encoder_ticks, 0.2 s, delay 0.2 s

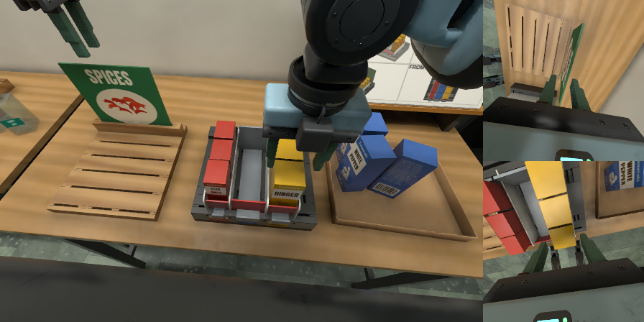R joints 144 25 -98 116 112 -84 89, 389 -62 1016, 0 -1 -100, -1 -100 1, 63. L joints 142 45 -97 76 -76 103 -58, 574 333 1089, 0 0 -100, 100 0 0, 28. Torso joints 387. Base. Camera 194 6 1279, 58 5 -81, 8 -100 0
3686,2332,937,3373,3324,1097,3064,63,3667,2555,941,2908,1185,3224,1383,28,387,0,0,2048

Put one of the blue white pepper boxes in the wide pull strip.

3686,2393,933,3344,3322,1064,2982,67,3667,2555,941,2908,1185,3224,1383,28,387,0,0,2048
